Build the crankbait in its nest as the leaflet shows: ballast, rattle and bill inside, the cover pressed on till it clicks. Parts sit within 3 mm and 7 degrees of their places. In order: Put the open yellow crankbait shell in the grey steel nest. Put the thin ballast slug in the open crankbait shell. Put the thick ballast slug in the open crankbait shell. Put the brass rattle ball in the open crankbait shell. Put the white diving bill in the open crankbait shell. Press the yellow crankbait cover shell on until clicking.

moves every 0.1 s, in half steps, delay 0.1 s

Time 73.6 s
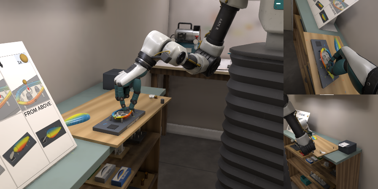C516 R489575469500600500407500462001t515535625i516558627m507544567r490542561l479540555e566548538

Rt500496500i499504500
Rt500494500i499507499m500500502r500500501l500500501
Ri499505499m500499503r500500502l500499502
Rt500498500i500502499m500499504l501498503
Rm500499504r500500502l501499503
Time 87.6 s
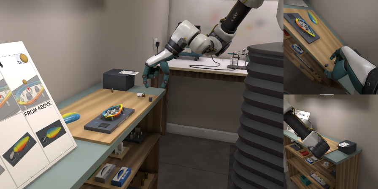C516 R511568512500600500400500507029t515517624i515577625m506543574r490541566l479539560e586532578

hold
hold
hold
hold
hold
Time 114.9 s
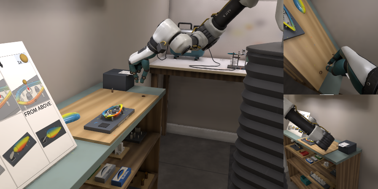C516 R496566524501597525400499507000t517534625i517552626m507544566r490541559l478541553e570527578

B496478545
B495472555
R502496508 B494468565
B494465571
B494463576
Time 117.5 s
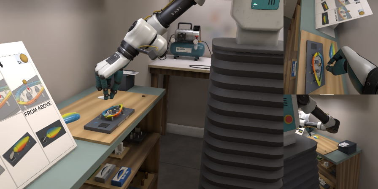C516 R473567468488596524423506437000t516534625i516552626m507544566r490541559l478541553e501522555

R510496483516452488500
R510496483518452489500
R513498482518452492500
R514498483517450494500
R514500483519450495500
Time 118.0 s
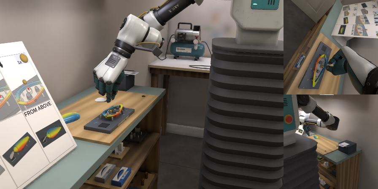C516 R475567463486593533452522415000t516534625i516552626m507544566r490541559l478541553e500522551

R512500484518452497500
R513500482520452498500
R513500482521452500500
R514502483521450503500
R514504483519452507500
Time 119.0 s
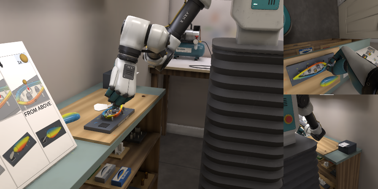C516 R480568453451579537524553419000t516535625i516552626m507544566r490541559l478541553e518541526

R516506484516450516500
R517508487513452517500
R516510488512452516500
R516514488511452518500
R514518487510454519500
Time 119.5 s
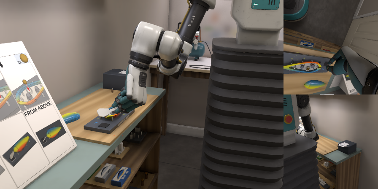C516 R483570447428566519548568445000t516535625i516552626m507544566r490541559l478541553e533548519

R512528486507462516500
R511534485504474509500
R507526492501486505500
hold
hold
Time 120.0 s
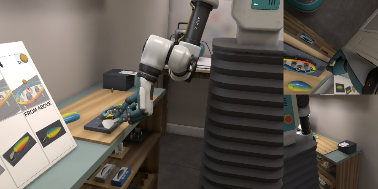C516 R485576443419559503553575460000t516535625i516552626m507544566r490541559l478541553e540551519

hold
hold
R503502502503496499500
R502508504507490500500
R502512504509486501500
R502514504509486501500
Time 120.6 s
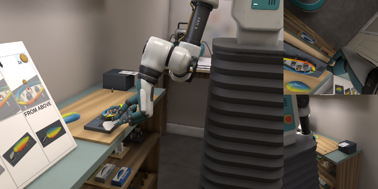C516 R485578444419559501555576465000t516535625i516552626m507544566r490541559l478541553e540551519

R503518502506490501500
R502520501
hold
R503504502
hold
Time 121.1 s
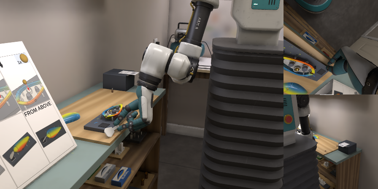C516 R485581443419558498556578471000t516535625i516552626m507544566r490541559l478541553e541551519

hold
hold
Rt500505499
Rt500501500i500501500
Rt500498500i500502501
Rt500497499i499505501
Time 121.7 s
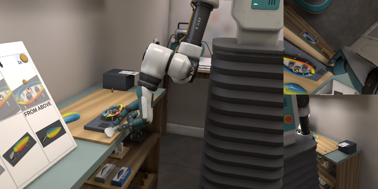C516 R485582443419558498556577471000t516533626i517551625m507544566r490541559l478541553e541551519

Rt500493499i498517501m500500502r500500502l500500501
Rt500494499i497520501m500500505l500498503
Rt500497499i498518498m500500506
Rt500504500i498517499m500500505r500500502l500500502
Rt500505500i498517500l500500502
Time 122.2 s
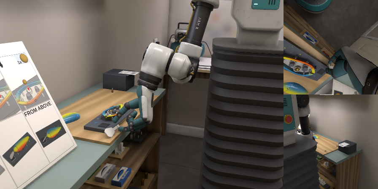C516 R485581443418558498556578470009t515526624i516557622m507544571r490541561l478539556e541551519

Ri498517502m500500502r500500502
Ri497516504r499500502l500500502
hold
Ri497515505r500500502l501500501
Ri497515505
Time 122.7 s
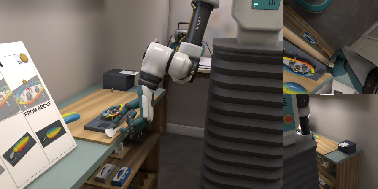C516 R485581443419558498556578470007t516531625i516561622m507544574r490541564l478540558e541551519

Ri497516505l501499501
Rr500499501
Ri497517504
Ri497518504
hold
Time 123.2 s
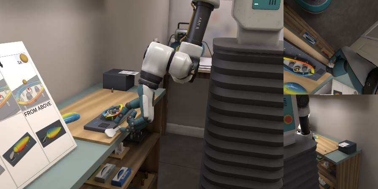C516 R486580443419558498556577470006t516531625i516560625m507544574r490540566l479539559e541551519

R500508512i497519503
R502506524i497520502
R505488528
R505464524i498519501
R499446506495498485500
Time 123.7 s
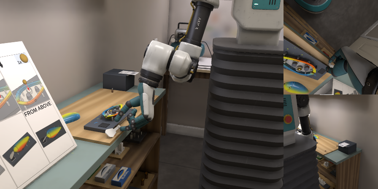C516 R486578446419558498556577470010t516531625i514568627m507544574r490540566l479539559e540551523

R492438491486494469500i499504500
R484448484481492457500i501488499
R482464483480490451500i502484498
R480478479477490448500i502486498
R477488475475490447500
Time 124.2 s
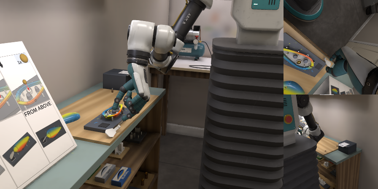C516 R484569443436576487575557467011t515531625i514569627m507544574r490540566l479539559e517541528

R478498474474492446500
R477508475472492445500
R482518483475492451500
R486526492479494460500
R494522499486496476500
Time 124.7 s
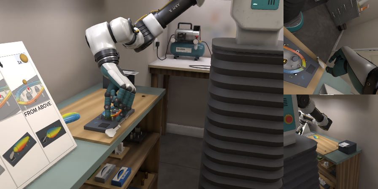C516 R480572435480592466594508467007t515531625i515562626m507544574r490540566l479539559e497523533

hold
hold
hold
hold
R502504501500494500500t500493500i500507500
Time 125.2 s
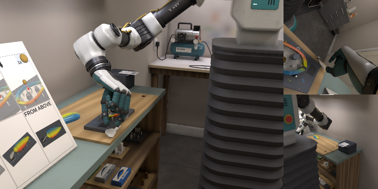C516 R480574434487591462595500468007t515531625i515562626m507544574r490540566l479539559e497523532

R503510499500488500500t500488500i500512500
R505518496499488502500
R505524499499492502500
R503526502
R504524505
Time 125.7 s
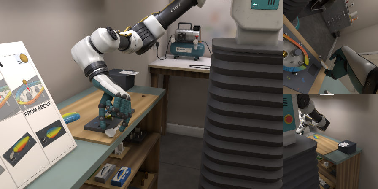C516 R481579433490591461597500475025t515519625i515574626m507544574r490540566l479539559e500527527

R501514505
R502504504
hold
R502498504
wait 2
Rt500506500i500495500
hold
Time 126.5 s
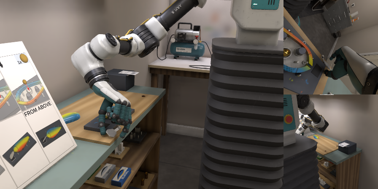C516 R481582433490591461597500475025t515519625i515574626m507544574r490540566l479539559e501528526

Rt500506500i500495500
Rt500505500i500495500
Rt500505500i500495500
Rt500505500i500495500
Rt499505500i500494500
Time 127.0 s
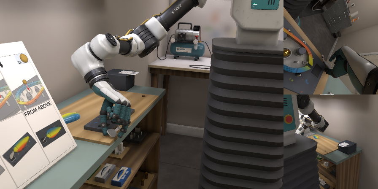C516 R481582433490591461597500475012t516528625i516566626m507544574r490540566l479539559e501528526

Rt499505500i500494500
Rt499505500i500494500
Rt500505500i501494500
Rt500506500i501494500
Rt500506500i501494500
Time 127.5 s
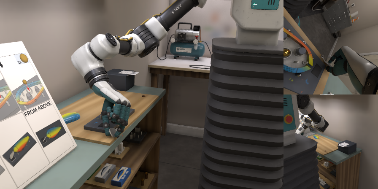C516 R481582433490591461597500475000t515535625i516557626m507544574r490540566l479539559e501528526

Rt500506500i500494500
Rt500502499i500497499
Rt501506497i501493497m500500499r500500499l500500499
Rt501508497i501493497m500500497r500500497l500500497
Rt502510497i501496498l501500497
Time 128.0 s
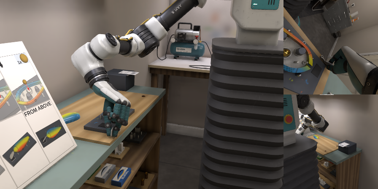C516 R481582433490591461597500475000t514537625i517551625m507544573r490540565l479539559e501528526

Rt501509497m500500497r500500497
Rm500500497r500500497l501501497
hold
Rm500500497r500500497
R501492505t502509497m500500497l500501498
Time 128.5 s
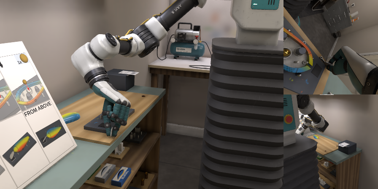C516 R481582433490591461597500475000t514537625i517550625m507544569r490540561l479540554e501528526

R500470507
R498444511501498498500m500500497r500501498
R490430526508488493500
R481432542519476488500
R474458557525466484500
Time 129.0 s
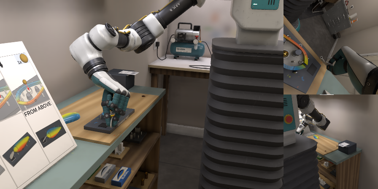C516 R479572436495593464598498480000t515537624i517550625m507544565r491541558l479541553e496521526

R476490562525464484500i500498499m500501500r499501499l500501499
R485522549521470487500
R496536530517478491500
R505530515
R509512508505496499500
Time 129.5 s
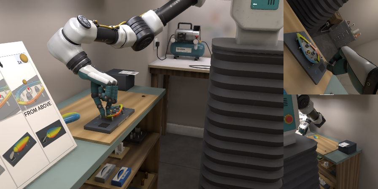C516 R475574447512597481599489503000t515537624i517550625m507545564r490542557l479542552e498521513

hold
hold
R503496506499500502500
R504496505
hold
hold
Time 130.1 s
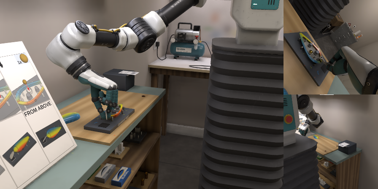C516 R475574447512598483599488504000t515537624i517550625m507545564r490542557l479542552e499521512

hold
hold
R507498504
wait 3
R502498504499506506500
R502500504498512511500
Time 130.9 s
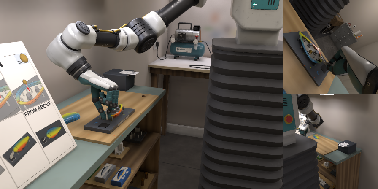C516 R475575447512598483599489504000t515537624i517550625m507545564r490542557l479542552e499521512

R501500505496514514500
R502500504496514511500
R502498504496508507500t502510497r500501500
R502498504498504503500
hold
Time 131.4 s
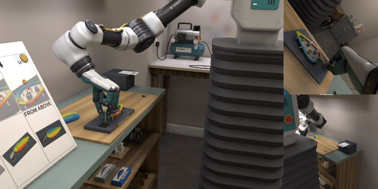C516 R475575446502598480600497495000t515537624i517550625m507545564r490542557l479542552e498522519

hold
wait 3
R504502505
R503510506500500500500
R503514506
R503512506
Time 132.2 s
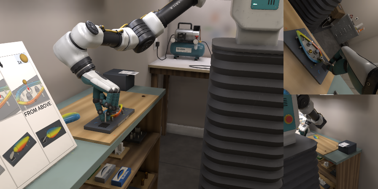C516 R475577446502598480600497495000t515537624i517550625m507545564r490542557l479542552e498523519

R504506505500500500500
hold
hold
hold
hold
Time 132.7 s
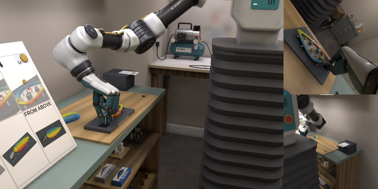C516 R475578447502598480600497495000t515537624i517550625m507545564r490542557l479542552e499523518

Rt501505499i500499500
Rt500499500i500501500
Rt500498500i500502501
Rt500495500i499504501
Rt500490500i498513501m500499502r500500502l500499502
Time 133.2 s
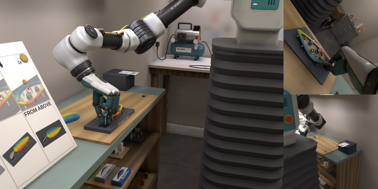C516 R475578447502598480600497495000t514535624i517552626m507545564r490542557l479542552e499523518

Rt501490500i498515500m500499505r500500503l500498503
Rt501489500i499508499m500499507r500500504l500499502
Ri500502499m500498504r500500504l501498503
Rt501500500i500498500m500499504r500497504l501498503
Rt500505500m499500502r500498504
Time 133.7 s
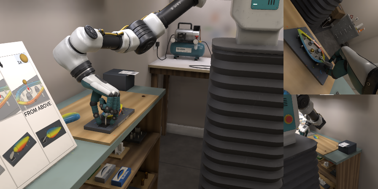C516 R475579447503598480600496495013t515525624i515563626m507542571r490541563l479539556e499523518

Rt500506500r500499503l500500502
Rt500506500m500501502
Rl500500501
R504494505t500496500i500507500l500500501
R502476504500504500500t500481500i500519500
R501456503500512500500t500478499i500519499l500501501
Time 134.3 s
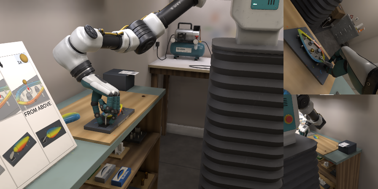C516 R475578447503598480600496495012t515528625i515565626m507544574r490540566l479538559e498523518

R492452502502530501500t500487499i500513499
R483464502504548500500t500497500
R477476500504558500500
R475484499503562499500
R474488501504562498500
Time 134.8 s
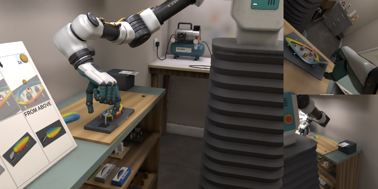C516 R470570446496599484593497462036t515511625i515582625m507544574r490541566l478539559e493516529

R474488501504564498500
R473490503504564498500
R474490506501562498500
R474492508501562498500
R474490508502562497500
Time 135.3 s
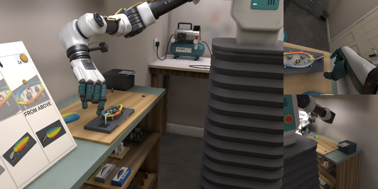C516 R463568445492599491559497420036t515512625i515582625m507544574r490541566l478539559e489509540

R474492508502564497500
R475492511502564497500
R477494512500564496500
R476494514500564496500
R479496516500564496500
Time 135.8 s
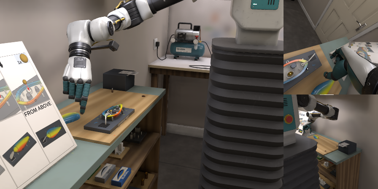C516 R457567446493600497515498401036t515512625i515582625m507544574r490540566l478539559e488504546

R478496518499564497500
R480496519499564497500
R480496519498564496500
R481496521498564496500
R483496522498564496500
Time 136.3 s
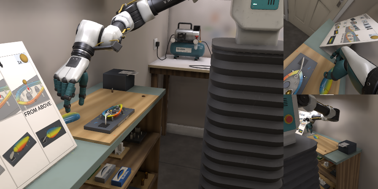C516 R451568448497600500457499410036t515512625i515582625m507544574r490540566l478539559e490509549

R484496523498564496500
R487498523495564497500
R489498524497564498500
R488498525497564498500
R490498526497562498500
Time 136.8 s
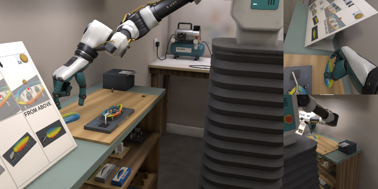C516 R447568452500600498416499446036t515512625i515582625m507544574r490540566l478539559e496519546

R491500525494562499500
R492500526494562499500
R493502528496564500500
R495504529496564500500
R497506526496562500500
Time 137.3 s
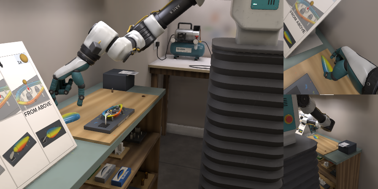C516 R444569457500600493400499497036t515512625i515582625m507544574r490540566l478539559e502528538

R498508527496562500500
R498512527497560501500
R500516523496552502500
R502518517496540502500
R502512513499522502500
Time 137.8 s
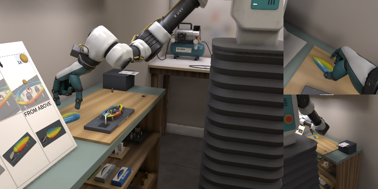C516 R443573462495599490410500545036t515512625i515582625m507544574r490540566l478539559e507534529

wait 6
R501496505
hold
hold
R501498505
hold
hold
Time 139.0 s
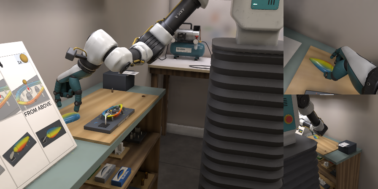C516 R443574463494599491413500550036t515512625i515582625m507544574r490540566l478539559e508534528

R501510505
R501522505
R501528505
R501526505
R502524504
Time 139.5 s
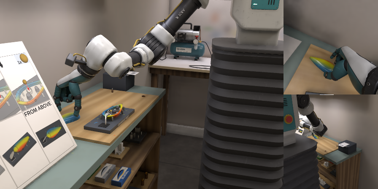C516 R442578463495599491413500550036t515512625i515582625m507544574r490540566l478539559e509535527

R503520502
R503510502
hold
hold
Rt500506500i500495501
hold
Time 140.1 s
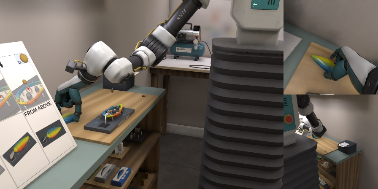C516 R442582463495599491413500550036t515512625i515582625m507544574r490540566l478539559e511536526

Ri500495500
Rt500504500i500494500
Rt500504500i500494500
Rt500502499i500498499
Rt500507499i500495499m500500499r500500499l501500499
Rt501511498i501491498m500500497r500500497l501500497
Rt501512498i501489498
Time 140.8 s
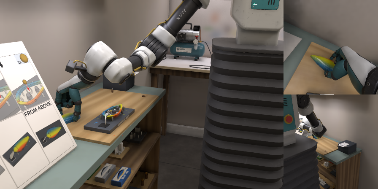C516 R442582463495599491413500550027t515517624i515575625m507544573r490541565l479539558e511536526

Rt501513498i502488498m500500497r500500497
R502484504i501488498m500500497r500500497l501500498
R504460505500498500500m500500497l501501498
R507442504498490496500m500500497r500500497l500501498
R511438502495476493500m500500497r500500497l500500498
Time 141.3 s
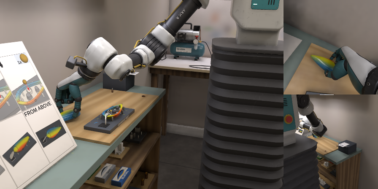C516 R443576463496599490412501548026t515518624i515574625m507544568r490540560l479540555e508534529

R512448500494462487500
R508460498493454484500m500500497r500501497l500501498
R505472496495450481500
R502476497497450482500
R502478497497448482500t500512498m500501498r500501499l500501499
